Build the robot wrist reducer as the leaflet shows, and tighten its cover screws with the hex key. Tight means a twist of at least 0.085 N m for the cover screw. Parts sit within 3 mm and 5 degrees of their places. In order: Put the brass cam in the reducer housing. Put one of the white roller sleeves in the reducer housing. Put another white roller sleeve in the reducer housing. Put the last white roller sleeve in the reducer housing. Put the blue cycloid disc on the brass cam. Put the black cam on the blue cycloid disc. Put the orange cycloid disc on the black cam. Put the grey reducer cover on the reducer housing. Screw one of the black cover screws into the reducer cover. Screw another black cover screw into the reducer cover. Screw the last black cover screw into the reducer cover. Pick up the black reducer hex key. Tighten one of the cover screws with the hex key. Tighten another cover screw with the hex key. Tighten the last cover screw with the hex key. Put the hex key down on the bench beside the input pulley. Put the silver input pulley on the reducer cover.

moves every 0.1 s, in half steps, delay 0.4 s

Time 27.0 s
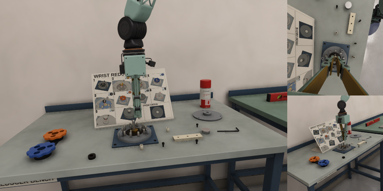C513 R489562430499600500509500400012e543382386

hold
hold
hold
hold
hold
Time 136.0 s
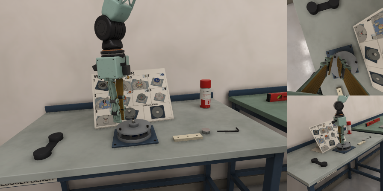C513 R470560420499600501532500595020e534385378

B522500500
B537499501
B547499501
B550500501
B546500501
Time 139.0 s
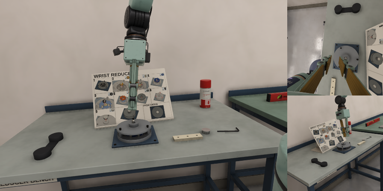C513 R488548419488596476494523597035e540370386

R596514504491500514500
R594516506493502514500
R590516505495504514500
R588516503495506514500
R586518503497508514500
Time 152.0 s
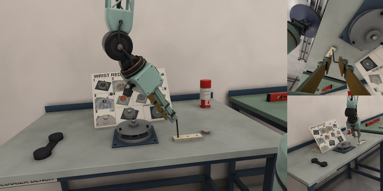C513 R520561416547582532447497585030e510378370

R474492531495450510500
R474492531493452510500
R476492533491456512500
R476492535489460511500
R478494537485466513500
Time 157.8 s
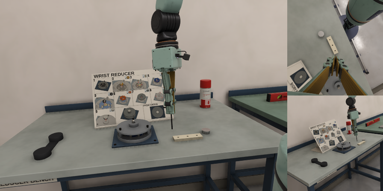C513 R523556421502600491459492409004e550366385

R472488500504428506500
R472490498504428506500
R472490496504428504500
R470490498504428504500
R470492498502430504500
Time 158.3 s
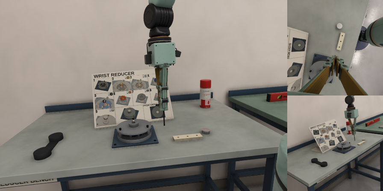C513 R515552421501600495527495404004e548364379

R470494500502430504500
R472496500502428504500
R472500498502428502500
R476502499502430502500
R478502499502434502500
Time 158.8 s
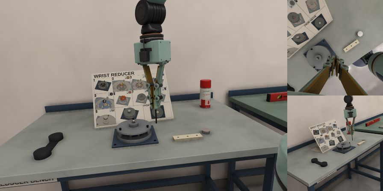C513 R507549421500600498582499443004e545363375

R482502499502442502500
R484504499502452500500
R488506499500464500500
R490506499500476500500
R492504500500486500500
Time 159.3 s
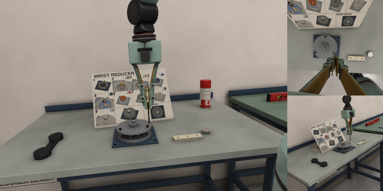C513 R500549420500600499600500506004e542364374

hold
hold
R500500500500500502500
R500500500
R500500500500500500500
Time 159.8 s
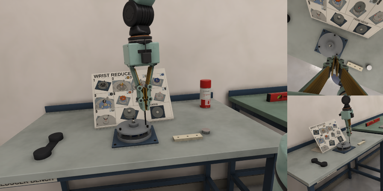C513 R497550420500600500593500537004e539365375

hold
hold
R508502508
R515504517
R511506515
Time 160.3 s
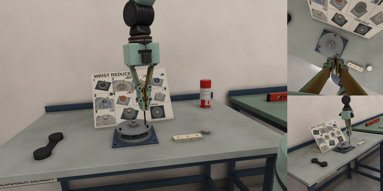C513 R497550420500600500593500537004e539365375

R504506504
R500506500
R500506500502504498500
R500506500500532500500
R500506500500564500500
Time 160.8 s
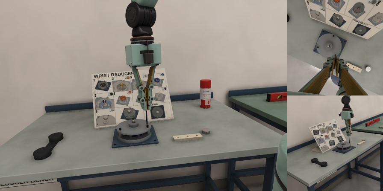C513 R499551422499600499593501537004e540366377

R500506500500578500500
R500506500500580500500
R500506500500580500500
R500506500500580500500
R500506500500580500500
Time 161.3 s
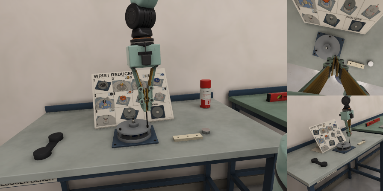C513 R499552422500600500599500514004e539366377

R500506500500580500500
R500506500500578502500
R500506500500580502500
R500506500500580500500
R498506502500580500500
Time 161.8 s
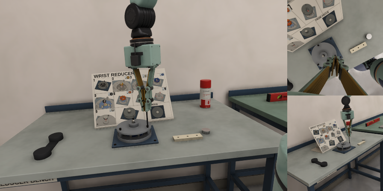C513 R499552422501600501581500442004e539366377

R500506502500580502500
R500506500500580502500
R500506500500580502500
R500506500500580500500
R500506502500580500500
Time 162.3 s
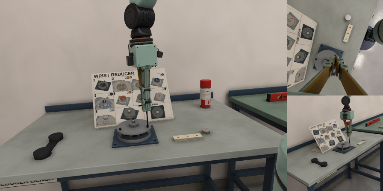C513 R499552423501600500520500402004e538366377

R500506500500580502500
R500506500500580502500
R500506500502580502500
R500506500500580500500
R500506502500580500500
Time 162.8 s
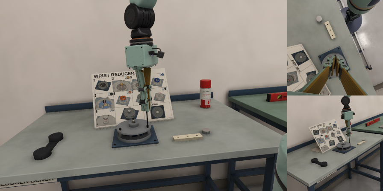C513 R499552423501600500447500415004e539366377

R500506500500580500500
R502506500502580502500
R502506500502580502500
R502506500500580500500
R500504500498580500500
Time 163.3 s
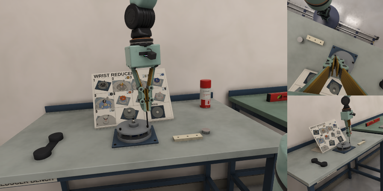C513 R499552423501600500403501474004e539367378

R500504498500580500500
R500504498500580500500
R500504498500578502500
R500506500498578502500
R500504500500580502500
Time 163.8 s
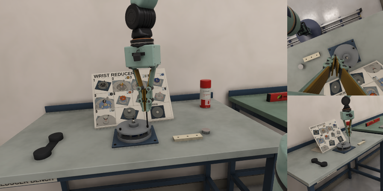C513 R499552423500600500412500548004e539366378

R498504500500580500500
R498506500500580500500
R500506500500580502500
R500504500502580504500
R500504500502580502500
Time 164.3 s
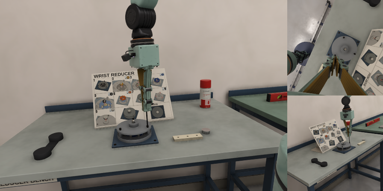C513 R499552423500600500468500595004e539366378

R498504500500574500500
R498504500500546500500
hold
hold
hold
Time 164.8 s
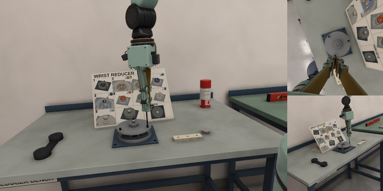C513 R499552422500600500542500591004e539366377

R500498502500498500500
R500494500500490500500
R500494500500462502500
R500498500500434502500
R502500502498424500500
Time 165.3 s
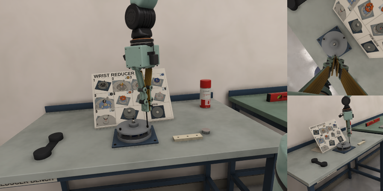C513 R499552422501600500559499580004e539366377

R500500500498422500500
R500500500500422500500
R500500500500422500500
R500500500500422500500
R500500502500422500500
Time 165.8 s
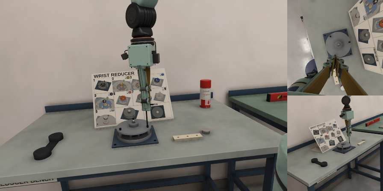C513 R499552423500600500521500598004e540366377

R500500500500422500500
R500500500500422500500
R498500500500422500500
R500500502500422500500
R500500502500420500500
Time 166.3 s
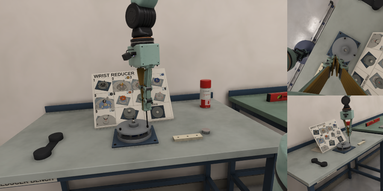C513 R499552423500600500449500586004e539366377

R500500500500422500500
R500500498500422500500
R500500500500422500500
R498500500500420500500
R498500500500420500500
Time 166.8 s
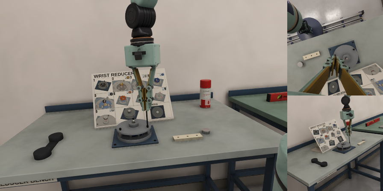C513 R499552423500600500404500527004e539366377

R500500500500422500500
R500500500500422500500
R500500500500422500500
R500500500500422500500
R500500500500422500500
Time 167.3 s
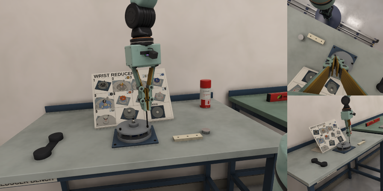C513 R499552423500600500411500454004e539366377

R500500498500422500500
R500500498500422500500
R500500500500420500500
R500500500500420500500
R500500500500428500500
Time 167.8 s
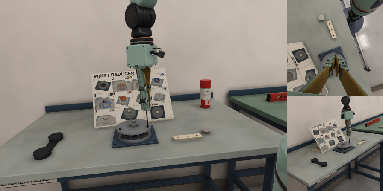C513 R499552423500600500467500406004e539366377

R500504500500456500500
R500508500500484500500
hold
R500502500
hold
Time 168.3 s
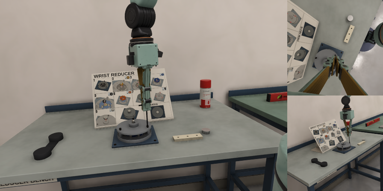C513 R499552423500600500539500408004e539366377

hold
R500504500500534500500
R500504502500568500500
R500504502500580500500
R500504500500582500500
R500504500502582500500
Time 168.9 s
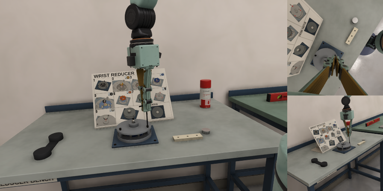C513 R499552422500600500545500411004e539366377

R500504500502582500500
R500504500500582500500
R500504502500580500500
R502504502500580502500
R502504500500582502500
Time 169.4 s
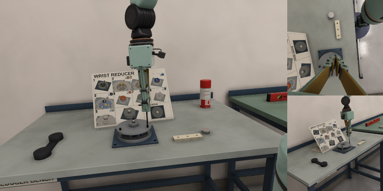C513 R499552423500600500477500403004e539366378

R500504500500582500500
R500504500500582498500
R500504500500580498500
R502504500500580500500
R500504500500582502500
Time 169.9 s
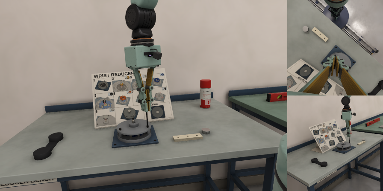C513 R499552423499600500416500446004e539366378

R500504500500582500500
R500504500500580500500
R500504500500580500500
R500504500500582500500
R500504498502582500500
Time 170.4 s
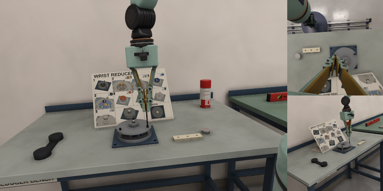C513 R499553423500600500402500519004e539367378

R500504498502582500500
R500504500500582502500
R500504500498582502500
R500504500500580500500
R500504498502580500500
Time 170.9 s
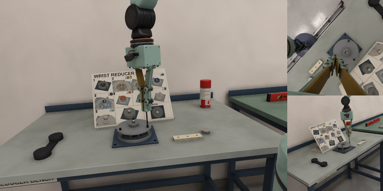C513 R499553423501600500442500581004e539367378

R500504500500582500500
R500504500500582502500
R500504500500576500500
R498504500500548500500
hold
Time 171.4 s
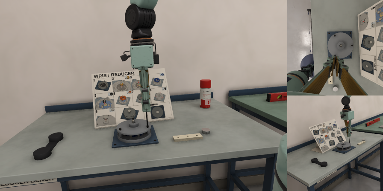C513 R499553422501600500514499599004e539366377

R500504500
hold
hold
R500498500500498500500
R498494500500490500500
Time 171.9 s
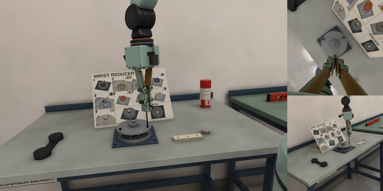C513 R499553423501600499561500579004e539367378

R500494500500462500500
R500498500500434500500
R500500502500424500500
R500500500500422500500
R500500500500422500500
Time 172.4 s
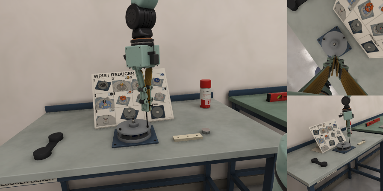C513 R499552422500600500558500581004e539366377

R500500500500422500500
R500500502500422500500
R500500502500422500500
R500500500500422500500
R500500500500422500500
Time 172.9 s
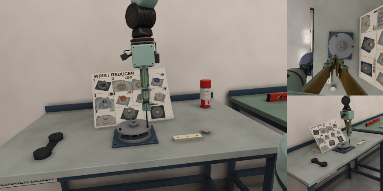C513 R499552423500600500492500600004e539366377

R500500500500422500500
R500500500500422500500
R500500500500420500500
R500500500500420500500
R498500500500422500500
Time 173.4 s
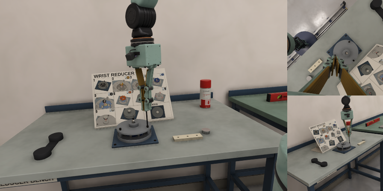C513 R499552423500600500426500568004e539366377

R498500500500422500500
R500500500500422500500
R500500500500422500500
R500500500500422500500
R500500500500422500500
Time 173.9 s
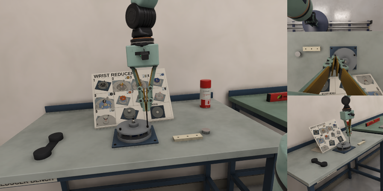C513 R499552423500600500400500499004e539366377

R500500500500422500500
R500500500500422500500
R500500500500420500500
R500500500500420500500
R500500498500422500500
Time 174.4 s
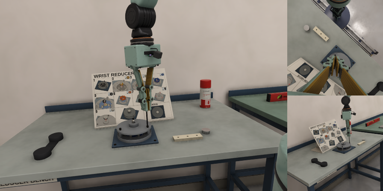C513 R499552423500600500428500431004e539366377

R500500498500422500500
R500498500500422500500
R500500500500428500500
R500504500500454500500
R500510500
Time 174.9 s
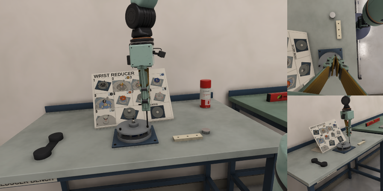C513 R499552423500600500495500400004e539366377

hold
hold
R500504500500534500500
R500504500500568500500
R500504500500580500500
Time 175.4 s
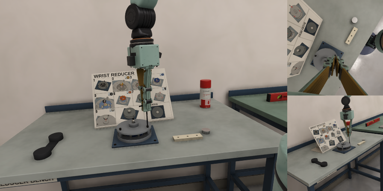C513 R499553422500600500544500410004e539367378

R500504500500580500500
R500504500500580500500
R500504500500582500500
R500504500500582500500
R500504502500582500500
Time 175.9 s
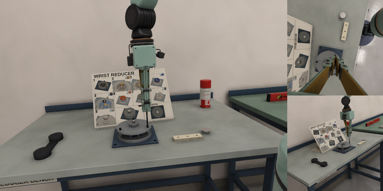C513 R499553423500600500506500400004e539367378

R500504502500582500500
R500504500500580500500
R500504500500582500500
R500504500500582500500
R502504500500582500500
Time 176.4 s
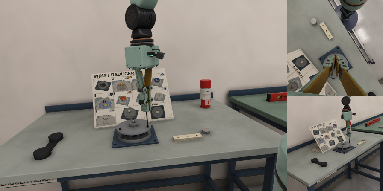C513 R499553423500600500435500424004e539367378

R502504500500580500500
R500504500500580500500
R500504500500582500500
R500504500502582500500
R500504498502580500500
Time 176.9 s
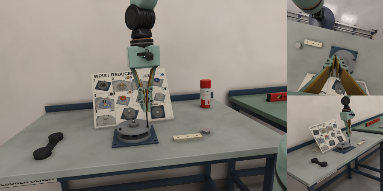C513 R499553423500600500401500490004e539367378

R500504500500580500500
R500504500498582502500
R500504500498582502500
R500504500500582500500
R500504498502580500500
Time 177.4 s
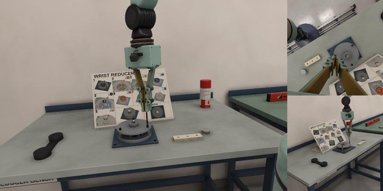C513 R499553423500600501421500561004e539367378

R500504498502580500500
R500504500500582502500
R500504500498582502500
R500504500500582500500
R500504500500576500500
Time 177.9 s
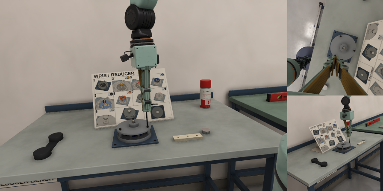C513 R499553423501600500484500599004e538367378

R500504500500546500500
R500504500500516500500
hold
hold
R500498500500498500500
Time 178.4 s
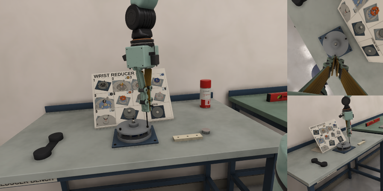C513 R499553422500600500556500583004e539367378

R500494500500490500500
R500494500500462500500
R500498502500434500500
R500500502500422500500
R500500500498422500500
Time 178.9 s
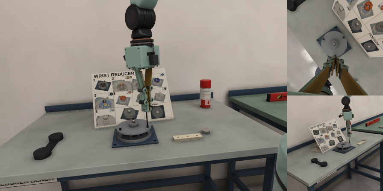C513 R499553422500600500561500579004e539366378

R500500500498422500500
R500500502500422500500
R500500500500422500500
R500500500500422500500
R500500500500422500500
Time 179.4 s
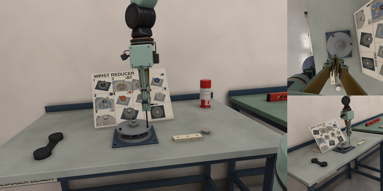C513 R499552423500600500508500600004e539366377

R500498500500422500500
R500500500500422500500
R500500500500422500500
R500500502500422500500
R500500500500422500500
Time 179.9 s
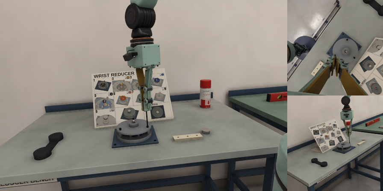C513 R499552423500600500438500578004e539366377

R498500500498422500500
R498500500498422500500
R500500500500420500500
R500500500500420500500
R500500500500422500500
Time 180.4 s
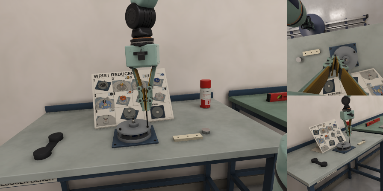C513 R499552423500600500401500514004e539366377

R500500500500422500500
R500500500500422500500
R500500500500422500500
R498500500500422500500
R500500498500422500500
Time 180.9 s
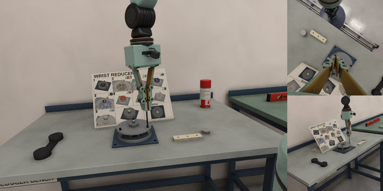C513 R499552423500600500418500443004e539366377

R500500498500420500500
R500500500500420500500
R500500500500422500500
R500500500500428500500
R500504500500454500500
